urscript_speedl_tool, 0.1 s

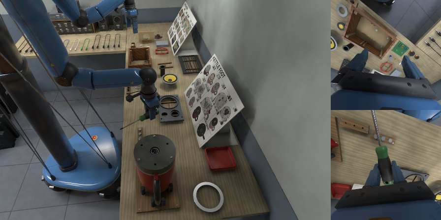R -72 716 691, 0 100 1, -52 -1 85, 33. L -217 569 1328, -1 100 1, -51 -1 86, 94. Base. Camera 841, 0 70 71, 100 0 0

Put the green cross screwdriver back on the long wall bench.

speedl(in_tool([0.001, 0.004, -0.003, 0.00, 0.00, 0.00]), a=5) # right
rq_move(183) # right
speedl(in_tool([0.002, 0.006, 0.000, 0.00, 0.00, 0.00]), a=5) # left
rq_move(0) # left
set_base([-0.006, 0.014, 0.01])
